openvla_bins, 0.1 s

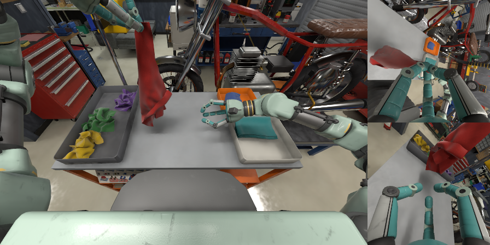R 87 -32 518, -91 12 40, 6 -91 42, 26, tips 0 -23 144, 18 10 143, -17 10 143. L -117 -251 307, 52 -1 86, 32 -93 -20, 0, tips 0 3 146, 7 -1 148, -6 -7 147. Base. Head 0 52. Camera 1488, 0 -61 -79

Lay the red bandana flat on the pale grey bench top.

126 130 127 126 127 131 79 128 128 128 128 128 128 128 128 128 128 129 127 129 133 137 52 128 128 128 128 128 128 128 128 128 128 128 128 128 128
